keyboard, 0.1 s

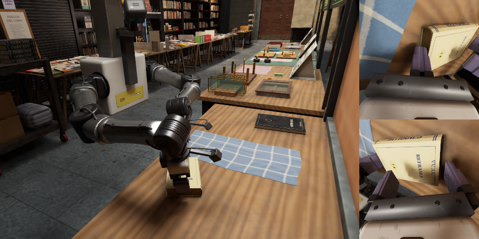R -5 407 547, 11 92 38, 3 38 -92, 94. L 3 442 697, 10 84 -53, -10 -52 -85, 0. Camera 472, -1 40 92, 100 3 0

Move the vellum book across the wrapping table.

R> f4 w1 L> f1
